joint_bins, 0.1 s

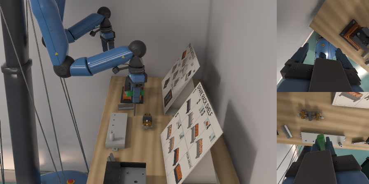R joints 2 7 106 0 -114 -19, 467 -228 1024, -1 0 -100, 30 -95 0, 22. L joints 29 -19 137 0 -111 -1, 295 334 1051, 11 6 -99, 47 -88 0, 94. Torso joints 845. Base. Camera 499 -1695 1700, -1 92 -40, 100 3 4

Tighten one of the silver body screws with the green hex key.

116 128 129 128 127 101 0 128 128 128 128 128 128 255 128 128 128 128
